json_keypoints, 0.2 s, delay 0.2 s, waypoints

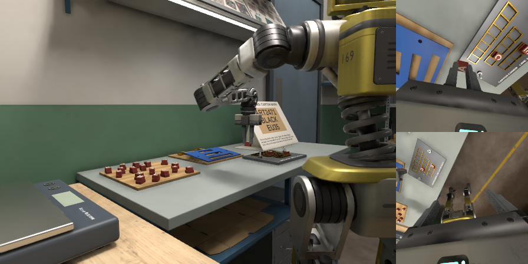R 382 -129 374, 0 0 -100, 0 -100 0, 110. L 491 210 78, -1 1 -100, -48 -88 0, 19. Base. Camera -623 392 227, 99 4 -9, 4 -100 -2
{"right": {"points": [382.4, -128.6, 494.0, 382.5, -63.6, 374.0, 382.3, -193.6, 374.0]}, "left": {"points": [492.2, 208.6, 198.4, 481.8, 192.5, 78.4, 500.5, 226.5, 78.4]}, "base": [0.0, 0.0, 0.000]}

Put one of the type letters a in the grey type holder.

{"right": {"points": [382.3, -128.8, 493.9, 382.3, -63.7, 374.0, 382.2, -193.7, 373.9]}, "left": {"points": [544.3, 110.7, 198.4, 534.5, 100.6, 78.3, 554.9, 122.2, 78.5]}, "base": [-0.3, 0.0, 0.000]}
